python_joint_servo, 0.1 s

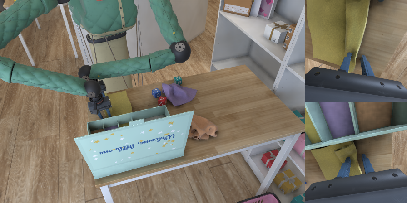R joints 73 57 -112 121 -118 56 81, 554 -232 18, 3 15 -99, -15 -98 -15, 34. L joints 61 2 -105 106 59 -95 101, 412 -215 17, 3 19 -98, -15 -97 -19, 30. Torso joints 836. Base. Camera 1492 -335 962, -67 28 -68, 42 91 -4
right.servo_j([1.275, 0.987, -1.963, 2.111, -2.066, 0.985, 1.418])
right.gripper.move(0.034)
left.servo_j([1.062, 0.032, -1.836, 1.857, 1.034, -1.665, 1.769])
left.gripper.move(0.030)
torso.move(0.836)
base.move(0.000, 0.000, 0.000)

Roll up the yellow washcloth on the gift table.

right.servo_j([1.270, 0.981, -1.961, 2.104, -2.065, 0.983, 1.418])
right.gripper.move(0.027)
left.servo_j([1.060, 0.034, -1.838, 1.854, 1.032, -1.661, 1.766])
left.gripper.move(0.024)
